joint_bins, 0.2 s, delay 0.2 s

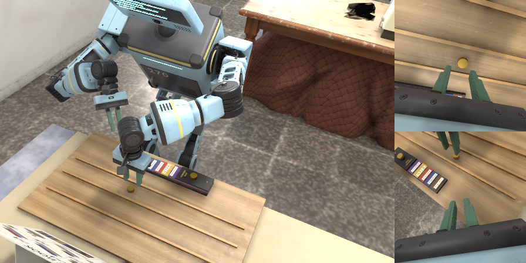R joints 90 25 -49 130 -128 96 33, 479 -31 865, 45 46 -77, 71 -70 0, 16. L joints 140 18 -111 72 -72 78 48, 622 117 814, 0 0 -100, -3 -100 0, 38. Torso joints 270. Camera 1271 534 1723, -71 -23 -67, -38 92 8

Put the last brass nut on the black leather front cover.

128 128 128 128 128 128 128 37 124 126 127 124 126 125 127 88 128
